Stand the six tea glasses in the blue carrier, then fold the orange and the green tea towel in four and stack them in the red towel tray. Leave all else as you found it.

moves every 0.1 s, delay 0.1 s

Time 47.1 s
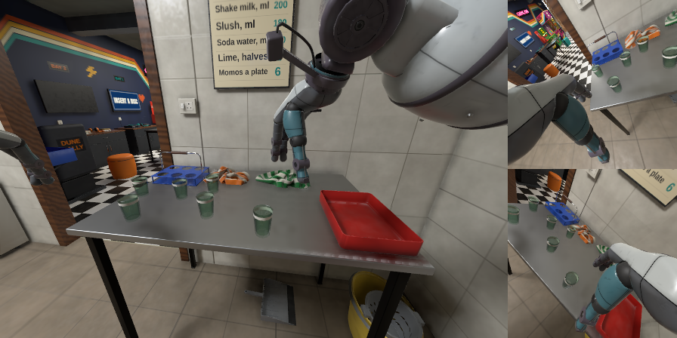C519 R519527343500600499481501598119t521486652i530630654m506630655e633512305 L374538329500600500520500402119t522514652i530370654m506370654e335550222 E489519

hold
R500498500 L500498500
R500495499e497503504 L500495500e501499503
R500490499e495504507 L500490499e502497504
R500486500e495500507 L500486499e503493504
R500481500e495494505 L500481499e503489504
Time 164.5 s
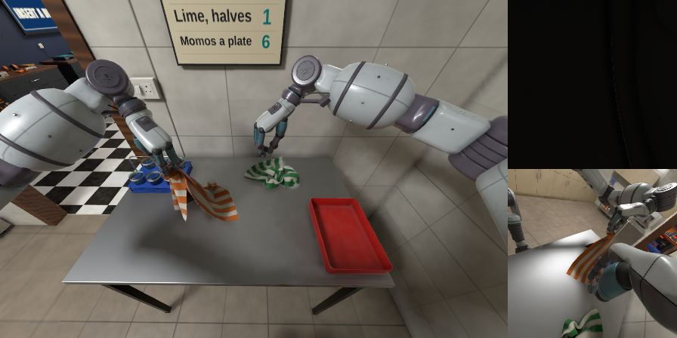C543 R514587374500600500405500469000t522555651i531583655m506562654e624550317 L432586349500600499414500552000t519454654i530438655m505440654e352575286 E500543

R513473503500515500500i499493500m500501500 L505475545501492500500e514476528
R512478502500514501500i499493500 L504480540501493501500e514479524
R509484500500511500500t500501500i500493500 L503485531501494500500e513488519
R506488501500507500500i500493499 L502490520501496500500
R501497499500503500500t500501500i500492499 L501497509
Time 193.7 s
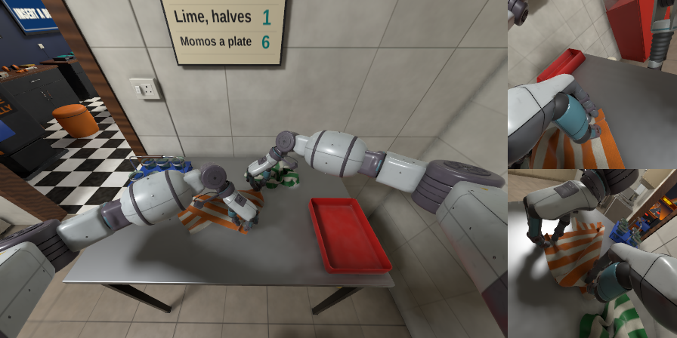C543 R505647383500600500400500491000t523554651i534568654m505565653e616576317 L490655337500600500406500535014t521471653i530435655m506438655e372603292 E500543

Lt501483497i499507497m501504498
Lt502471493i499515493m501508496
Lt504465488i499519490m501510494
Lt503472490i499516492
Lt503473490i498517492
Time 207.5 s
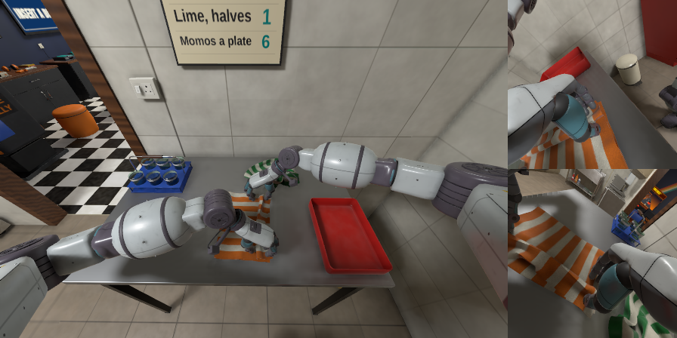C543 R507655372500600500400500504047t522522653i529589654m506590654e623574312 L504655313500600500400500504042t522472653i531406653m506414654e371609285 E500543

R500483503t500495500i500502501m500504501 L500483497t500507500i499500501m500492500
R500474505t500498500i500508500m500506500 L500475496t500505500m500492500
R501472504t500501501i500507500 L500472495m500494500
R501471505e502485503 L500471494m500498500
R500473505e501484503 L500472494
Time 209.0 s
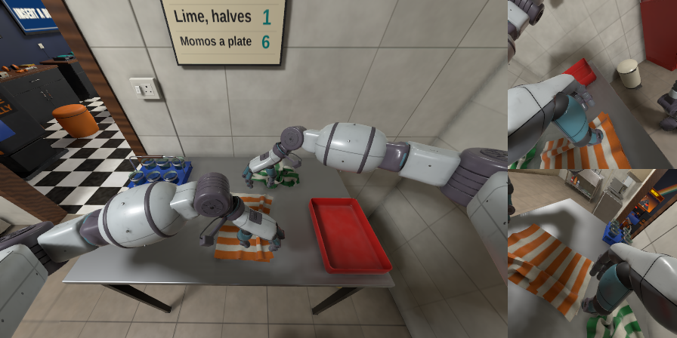C543 R506636375500600500400500504060t522518653i530598655m506599654e624565314 L503636310500600500400500504061t522482653i530401654m506401654e370603290 E500543

R495509492t500489500i500511500m500511500 L496508508t500511500i500489500m500489500
R495509492t500491500i500509500m500509500 L497508508t500509500i500491500m500491500
R496509492t500494500 L497508508m500495500
R496508493 L496508508
R496508492 L496509508
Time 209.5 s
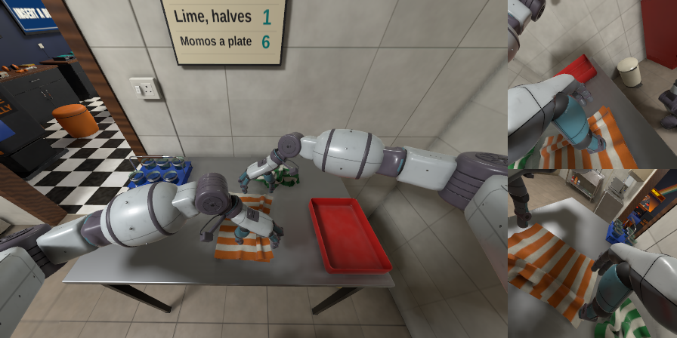C543 R504640371500600500400500504090t521503653i530613655m506613654e624568313 L502641315500600500400500504091t521497653i530386654m506386654e369603288 E500543

R496508492e500500500 L496508508
R496508492 L496508508
R495507493 L497508508
R496509493 L497509507
R496509493 L497509507
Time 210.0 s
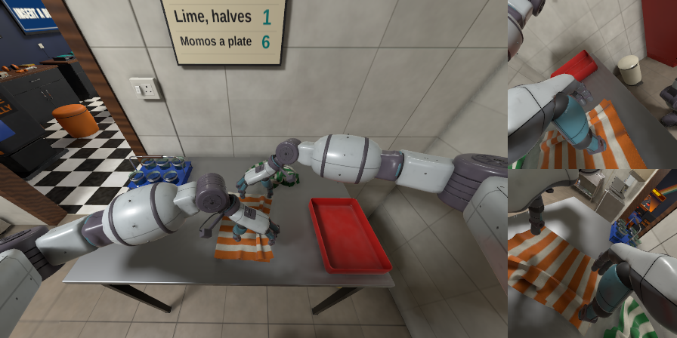C543 R502645367500600500400500504092t521502653i530614655m506614654e624569313 L499645319500600500400500504092t521498653i530386654m506386654e368603287 E500543

R497511494 L497511506
R498512496 L498512504
R499514498 L499513502
R499513499 L500513501
R500514500 L500514500
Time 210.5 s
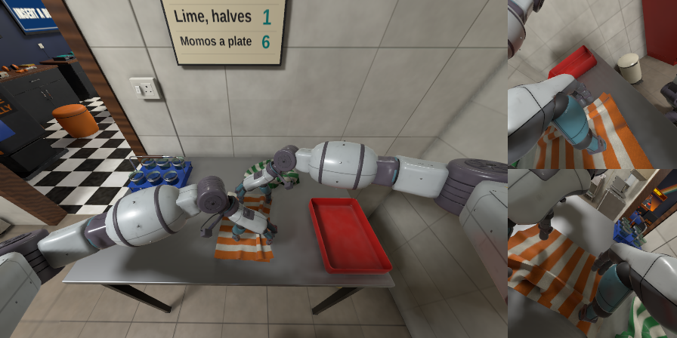C543 R500650364500600500400500504092t521502653i530614655m506614654e623572313 L498651321500600500400500504092t521498653i530386654m506386654e368605286 E500543

R500512500 L500512500
R500508500 L500508500
hold
hold
hold
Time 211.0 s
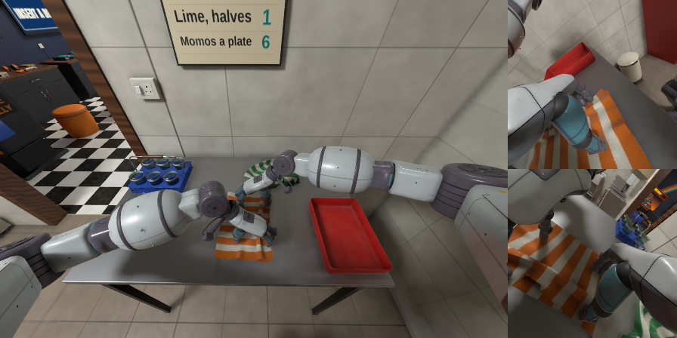C543 R500655364500600500400500504092t521501653i530614655m506614654e622575313 L498655321500600500400500504092t521498653i530386654m506386654e368606284 E500543

R499502500t500498500i500503500m500503501 L499502500
R498502500 L498502500
R497502500t500495500i500506499m500507500 L497502500t500504500i500497500m500495500
R497503501t500496500i500503499m500506500 L497503501t500501501i500500501m501498501
R496503501t500493500i500504500m500510500e497498503 L496503501t500504501i500497501m501495501
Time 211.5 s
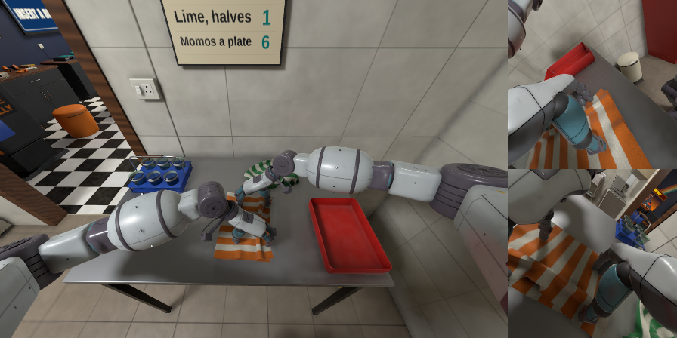C543 R500655365500600500400500504098t521499653i530618655m506616654e622575313 L498655321501600500400501504096t521500653i530384654m505384654e368606284 E500543

Rt500495499i500501500m500508500 Lt500502500i500499500m501497501
R497503501t500492499i500503500m500512500 L496503500t500507500i500495500m501494501
R498503500 L496503500t500507499i499495499m501494500
R497503500t501492498i500505500m500511499 L496503501t500511499i500493500m500490500
R497503500t501496499i500502500 L496503501
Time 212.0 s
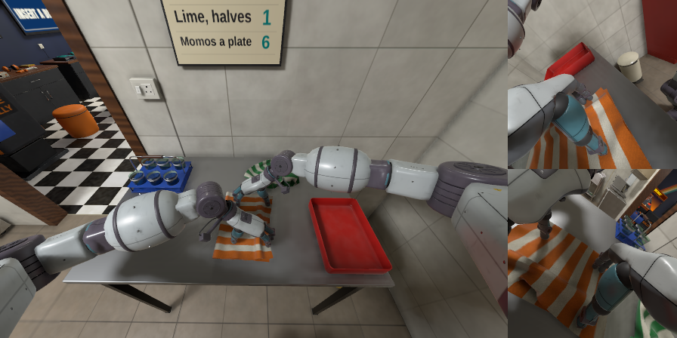C543 R498655365500600500400500504113t521490653i530623654m506624655e621574314 L496655321501600500400501504106t521505654i530379655m506378655e367606283 E500543

R497502500t501494498i500503500m500511499 L496503501t501510497i500493499m500489499
R497502501t500498499m500507499 L497503501
R497502501t500496498i500504499m499508499 L497502501t501507497i500494497m500489499
R498501500t500500501i500504499 Li500496498
R499501500m499505500 L498501500t500504499
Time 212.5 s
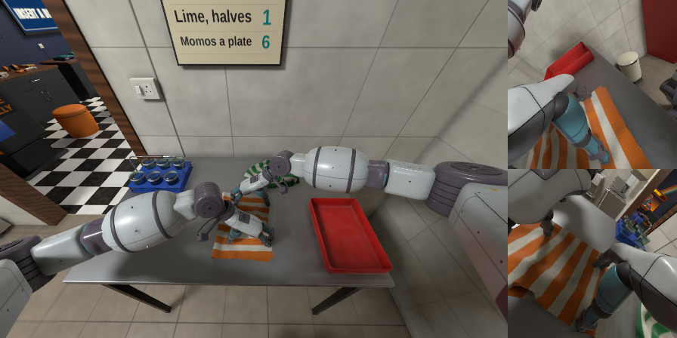C543 R497656365500600500400500504119t522484651i530629654m506634654e620575314 L495656322501600500400501504119t522517650i530370653m506366654e366605282 E500543

R499500500t500502501m499502500 L499500500t500497501m500498500
R499494501i500499501 L499494500t500495502m499500500
R500486500t500503501i500496501m499496501 L500486500t499493502i501498499m500504500e499492507
R500477500i500497501m500493501 L500477500t499495502i501499500m500507501
R500473500t500505501i500496501 L500473500t500495502i500501501
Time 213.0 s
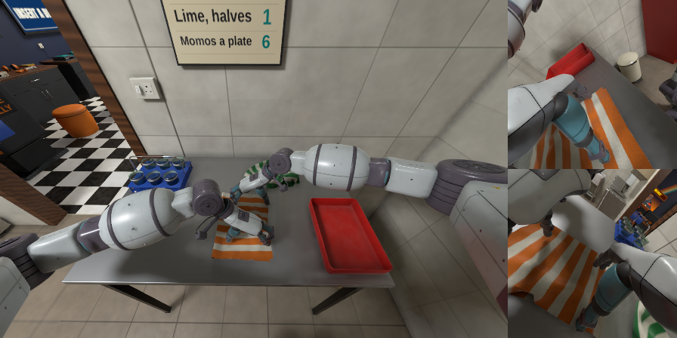C543 R496652364500600500400500504119t522487652i530628654m505634654e620573314 L494652321500600500400500504119t522514652i530373654m506366654e365603282 E500543

R500473500m501493500e504485502 L500473500t500496501i500502500m500507500
R500477500t500506502i500496501m501499500e503486502 L500477500t500493502i500502501m500502500
R500487500t499500500i500499500m500497500 L500486500t500499500i500501500
Rm500498500 Lm500502500
Ri500501500
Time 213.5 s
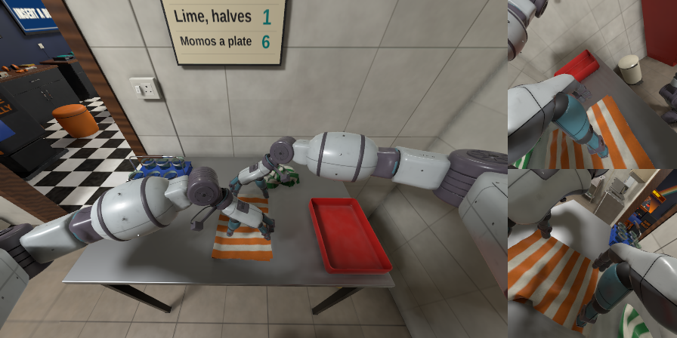C543 R496641365500600500400500504113t522492653i530624655m506627654e622567315 L494641321500600500400500504114t522508654i530375655m506372655e364599286 E500543

R500500500t500499500
hold
hold
hold
R501501499
hold
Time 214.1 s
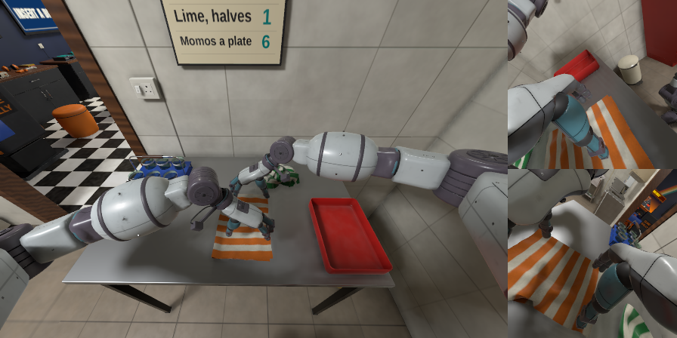C543 R496640364500600500400500504115t521491653i530625655m506626654e622567315 L494641321500600500400500504114t522509653i530375655m506375654e364599286 E500543

hold
R500500500
hold
L499500501500498500500t500495500i500504500m500504500
L497500503500494500500t500492500i500507500m500507500
L494500505500489500500t500490500i500510500m500510500
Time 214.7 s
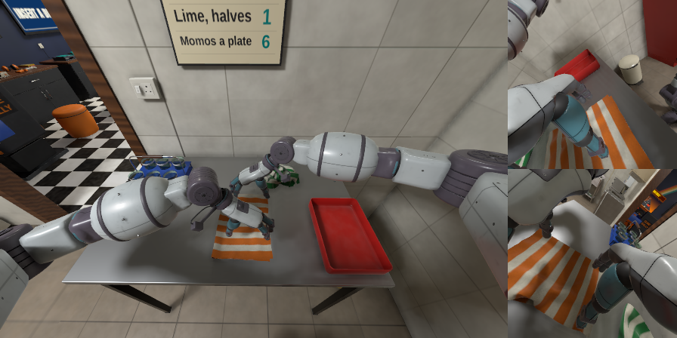C543 R497641364500600500400500504114t521491653i530625655m506626654e622567315 L494641322500600500400500502109t522506653i530378655m506377654e364599286 E500543

L491501507500485500500t500490500i500510500m500511500
L490501508500483500500t500489500i500510500m500511500
L490501509500482499500t500489500i500510500m500511500
L490501509500482500500t500495500i500505500m500505500
L490501509500482500500t500496500i500504500m500505500
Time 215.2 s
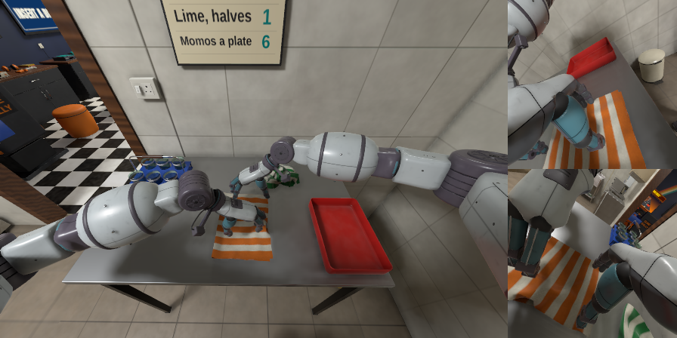C543 R497641364500600500400500504114t521491653i530625655m506626654e622567315 L489641326500600499403500474076t522490653i530394655m506394654e360599280 E500543

L490500509501481500500t500494500i500504500m500502500
L490501509501481500500t499500500i500501500m500501500
L490501509501482500500t500498500i500502500m500501500
L490501509500482500500t500501500i500499500
L490500509500482500500e498503493
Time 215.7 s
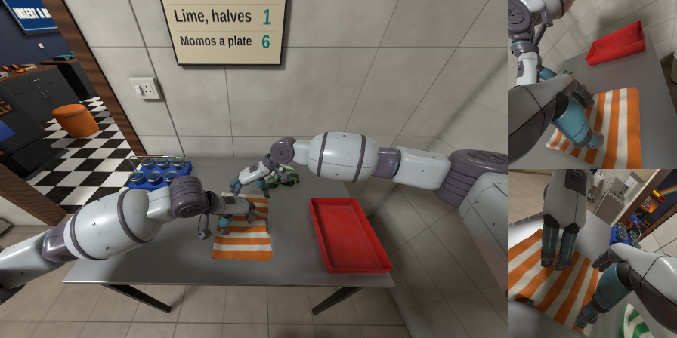C543 R497641364500600500400500504114t521491653i530625655m506626654e622567315 L484642330500600500417500444070t521487653i530397655m506396654e358601274 E500543

L490501509500482500500t500501500e499504494
L490500509501482500500e501505495
L490501508501482501500
L491501509501482501500
L491501509500482500500
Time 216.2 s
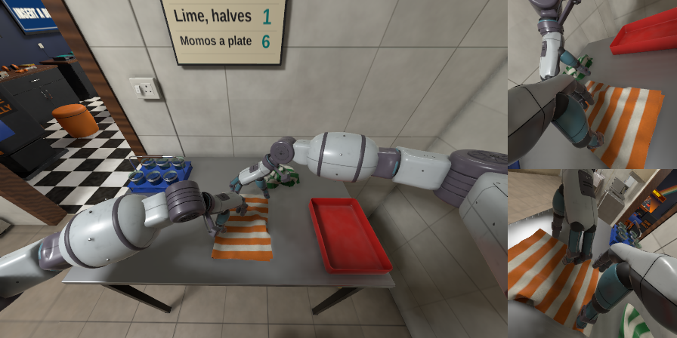C543 R497641364500600500400500504114t521491653i530625655m506626654e622567315 L479642335500600500440500420070t521487653i530396655m506397654e357603271 E500543

L490501509500481500500
L490501509500481501500
R500500499500498500500t500503500i500497500m500496500 L490501508500482501500
R501500497500494500500t500507500i500494500m500493500 L491501508500482501500
R503500495500489500500t500509500i500491500m500490500 L490501509501482501500
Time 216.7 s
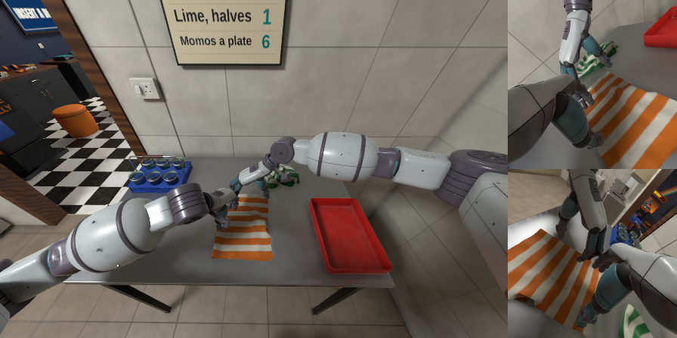C543 R497640364500600500400500502110t521493653i530623655m506623654e622567315 L474642340501600500470500405070t521487653i530396655m506397654e360608270 E500543

R504501494500485500500t500510500i500490500m500490500 L491501509500483501500e509508504
R505501493500483500500t500510500i500490500m500489500 L492501507500485501500e508506505
R504501492500482500500t500511500i500490500m500489500 L494501506500489501500
R505502491499482500500t500502500i500501500m500499500 L497502503500493501500
R505501491499482499500t500512500i500494500m500496500
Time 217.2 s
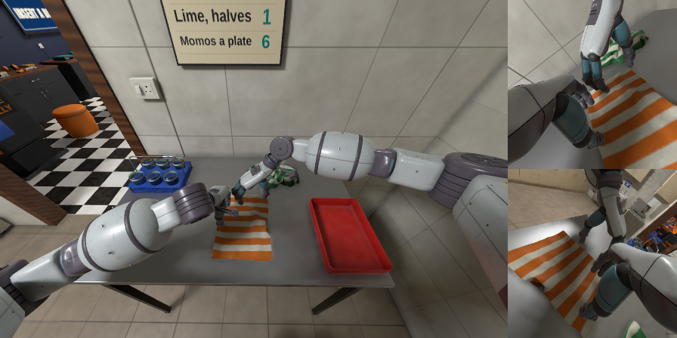C543 R499641360499600500403500474078t521508653i530607655m506607654e620569315 L469643343501600500495500400070t521487653i530396655m506397654e364612271 E500543

R505500492500482499500t500500499i500499500e492499506 L500500500
R504501492500482499500t500503500m500495500e491498506
R504501492500482499500i500498500e490500506 L500500500500500500500
R504500492499481500500t500511500i500494500m500497500e490501506 L500500500
R505501492499481500500t500501500i500501500m500499500
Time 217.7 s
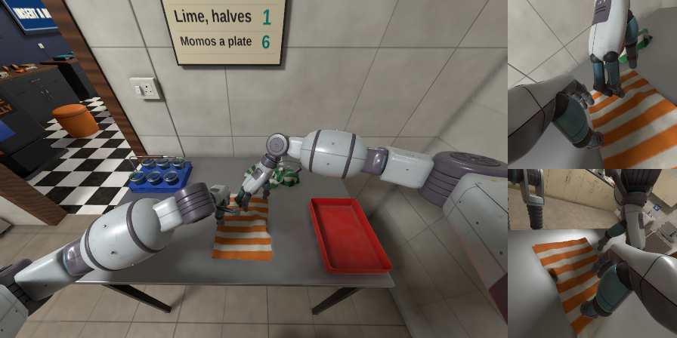C543 R501641356500600501417500444072t521512653i530605655m506603654e617570318 L469643344500600500497500400070t521487653i530396655m506397654e365613272 E500543

R505501492500482499500i500500499
R504501491500482499500m500501500
R504501491500482499500
R504501492500482499500
R504501492500482499500e489496508
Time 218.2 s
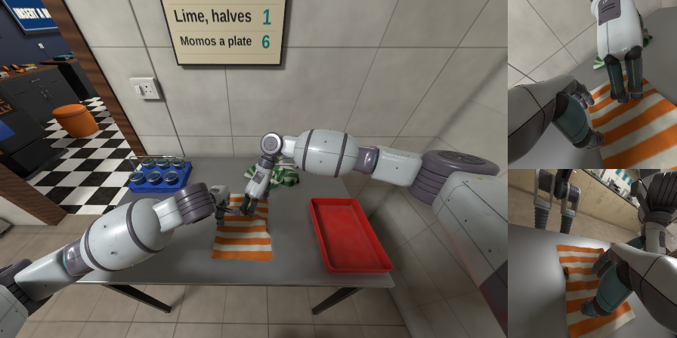C543 R504642351499600501440500420070t521513653i530604654m506603654e612571320 L469643344500600500497500400070t521487653i530396655m506397654e365613271 E500543

R505501492499482499500
R505501492499482499500
R505500492500482499500
R504500492500481499500
R504501492500482499500e490496506
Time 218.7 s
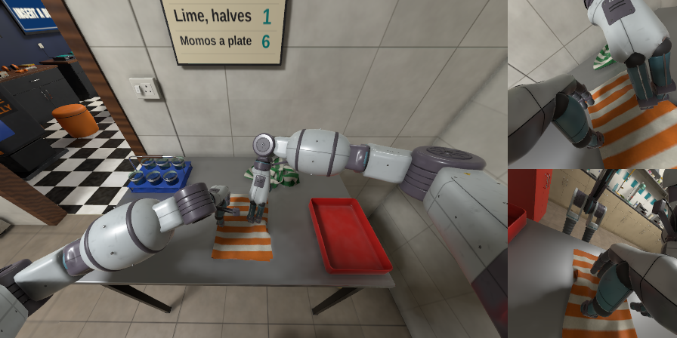C543 R506642347499600500469500405070t521513653i530604654m506603654e608570323 L469643343500600500497500400070t521487653i530396655m506397654e365613271 E500543

R504501492500483499500e491495506
R504501493500485499500e492496504
R503501494500488499500
R501500496500493500500
hold
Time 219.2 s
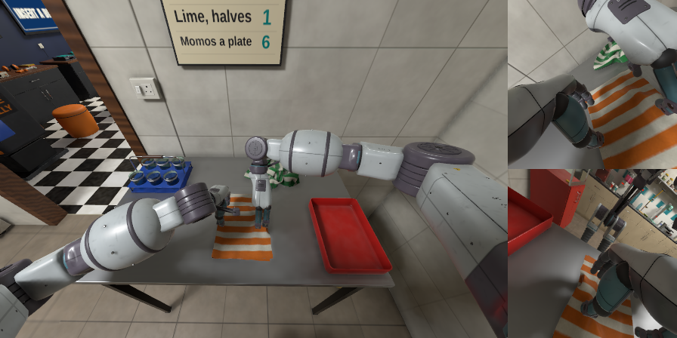C543 R508643344500600500496500400070t521513653i530604654m506603654e604569325 L469643344500600500497500400070t521487653i530396655m506397654e365613272 E500543

R500500500
hold
hold
R499509499 L499509500
R499518499 L499518499
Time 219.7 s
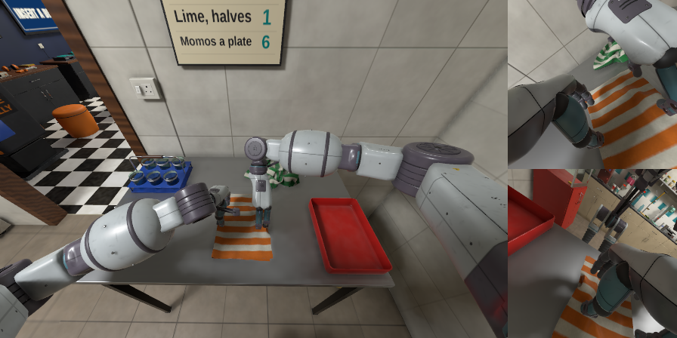C543 R508643343500600500497500400070t521513653i530604654m506603654e603569326 L469643344500600500497500400071t521487653i530396655m506397654e365613271 E500543

R498524498 L499524499
R498523499 L500523499
R499521500e495507500 L500522499
R500518500e496505501 L500518500
R500510500 L500510500
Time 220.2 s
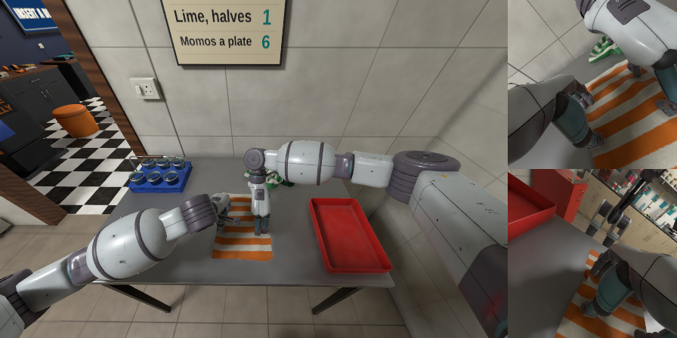C543 R507654343500600500497500400070t521513653i530604654m506603654e601575325 L469655343500600500497500400070t521487653i530396655m506397654e365616267 E500543

hold
Ri500500501 Li500501500
hold
hold
R500503500
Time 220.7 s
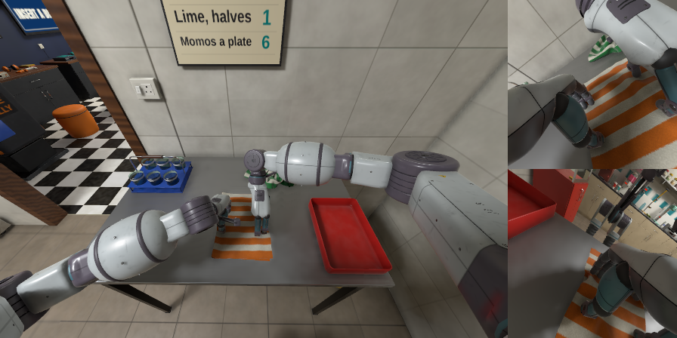C543 R507655343500600500497500400070t521512653i530603655m506603654e601575325 L469655344500600500497500400070t521487653i530397655m506397654e365617267 E500543

Rt500502500i500499500m500499500 Lt500498500i500502500m500501500
R501502501t500505500i500496500m500495500 Lt500495500i500505500m500505500
Ri500495500
Rt500505500m500495500 Li500505500
Rt500505500i500495500m500495500 L500503501t500495500i500505500m500504500
Ri500495500m500495500 Li500505500m500504500
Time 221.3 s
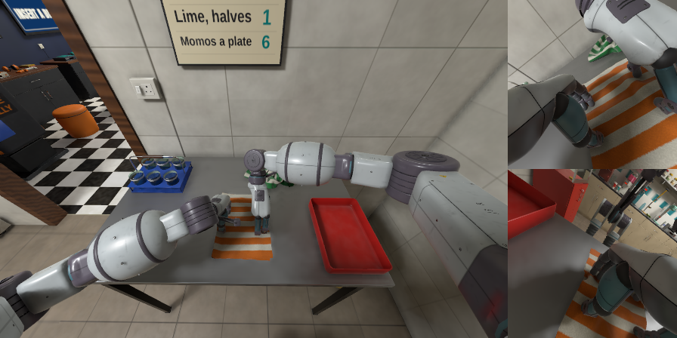C543 R507655343500600500497500400063t521515653i529600655m506598654e601575325 L469655343500600500497500400064t521485653i530402655m506401654e365617267 E500543

Rt500504500i500495500m500495500 Li500505500m500504500
Rt500504500i500495500m500495500 Lt501495500i500505500m500504500
Rt500505500i500494500m500495500 Li500506500m500504500
Rm500495500 Lt501495500i500506500m500504501
Rt500505500i500494500m500495500 Lt500495500i500506500m500504501
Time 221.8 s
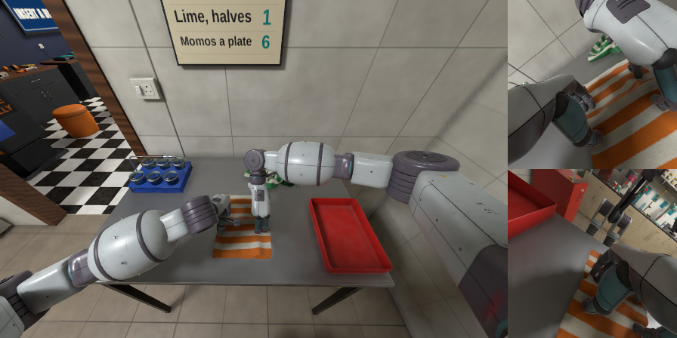C543 R507655343500600500497500400053t521519653i529595655m506590654e601575325 L469655343500600500497500400055t521483653i530409655m506406654e365617267 E500543

Rt500505500i500494500m500495500 Lt500495500i500506500m500504500
Rt500505500i500493500m500495500 Lt500495500i500506500m500505500
Rt500505500i500493500m500495500 Lt500494500i500507500m500505500
Rt500505500i501493500m500495500 Li500507499m500505500
R500503501t500506500i501492499m500495500 Lt500494500i500507499m500505500
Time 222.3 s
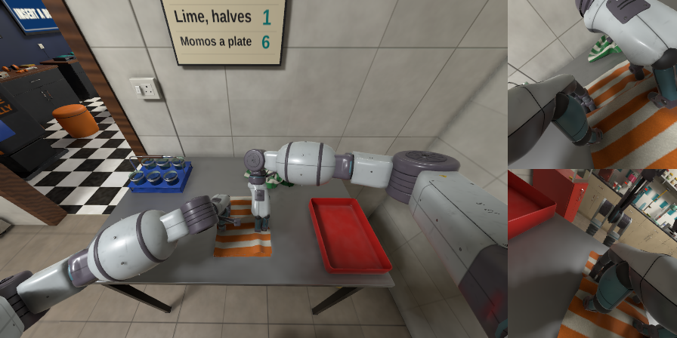C543 R507655343500600500497500400040t521525654i529588655m506582654e601575325 L469655344500600500497500400043t521479653i530418655m506413654e365617267 E500543

Rt500506500i500492499m500495500 Lt501494500i500507500m500505500
Rt500506500i500493500m500495500 Lt501493500m500505500
Rt500507500i500495500m500495500 Lt501493500i500505500m500505500
Rt500508500i500494500m500495500 Lt500492499i500507499m500505500
Rt500508500i500493500m500495500 Lt500496499i500507499m500505500
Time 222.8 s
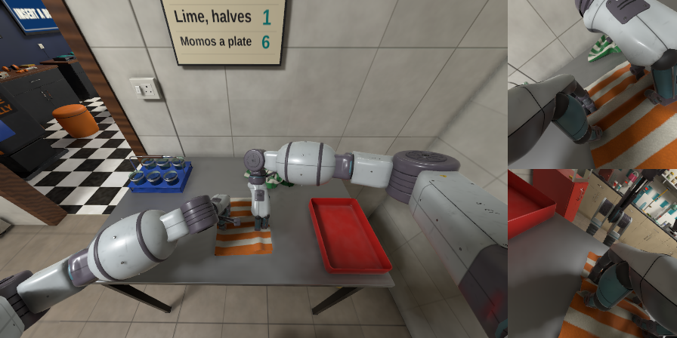C543 R507655343500600501496501400026t521531654i530579655m506575655e601575325 L469655343500600500497500400031t521475654i530426655m506421654e365617267 E500543

Rt501508499i500494500m500495500 Lt500498500i500506500m500505500
Rt501509499i500493500m500495500 Li500505500m500504500
Rt501508499i500492499m500495500 Li500505500m500504500
Rt500506500i500492499m500494500 Li500506500m500504500
Rt500505500i500492499m500494500 Li500505499m500504500
